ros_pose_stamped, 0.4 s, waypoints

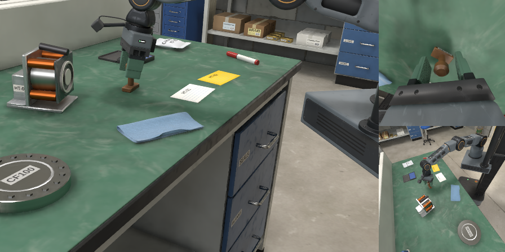R 392 584 53, -1 20 -98, 100 5 0, 54. Camera -713 803 387, 87 -31 -40, -31 -95 7
pose: {position: {x: 0.3916, y: 0.5836, z: 0.0530}, orientation: {x: -0.684, y: -0.722, z: -0.068, w: 0.071}}
gripper: {position: 0.0538}

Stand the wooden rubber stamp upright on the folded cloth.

pose: {position: {x: 0.3912, y: 0.5839, z: 0.0502}, orientation: {x: -0.684, y: -0.722, z: -0.069, w: 0.071}}
gripper: {position: 0.0138}
